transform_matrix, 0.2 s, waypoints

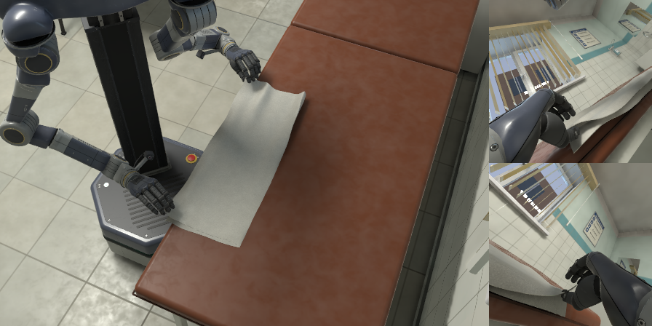R 402 -4 726, 82 38 -42, 38 18 91, 21, tips 15 29 124, 21 64 125, 4 65 125, -13 64 122, -27 67 109. L 12 399 727, 85 15 -50, -49 -9 -87, 21, tips 15 -29 124, 21 -64 125, 4 -65 125, -12 -64 122, -27 -67 109. Camera 1214 -85 2073, -53 21 -82, 36 93 0
right matrix: -0.424 0.379 0.822 0.402 0.906 0.179 0.384 -0.004 -0.001 0.908 -0.419 0.726; gripper: 0.021; thumb: 0.015 0.029 0.124; index: 0.021 0.064 0.125; middle: 0.004 0.065 0.125; ring: -0.013 0.064 0.122; little: -0.027 0.067 0.109
left matrix: 0.176 -0.494 0.851 0.012 -0.984 -0.085 0.154 0.399 -0.003 -0.865 -0.502 0.727; gripper: 0.021; thumb: 0.015 -0.029 0.124; index: 0.021 -0.064 0.125; middle: 0.004 -0.065 0.125; ring: -0.012 -0.064 0.122; little: -0.027 -0.067 0.109

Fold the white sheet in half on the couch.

right matrix: -0.424 0.380 0.822 0.388 0.906 0.179 0.384 -0.014 -0.001 0.908 -0.420 0.726; gripper: 0.043; thumb: 0.015 0.015 0.124; index: 0.021 0.079 0.125; middle: 0.004 0.079 0.125; ring: -0.013 0.078 0.122; little: -0.027 0.080 0.109
left matrix: 0.175 -0.495 0.851 -0.006 -0.984 -0.087 0.153 0.397 -0.002 -0.864 -0.503 0.728; gripper: 0.045; thumb: 0.015 -0.014 0.124; index: 0.021 -0.080 0.125; middle: 0.004 -0.080 0.125; ring: -0.012 -0.078 0.122; little: -0.026 -0.080 0.109
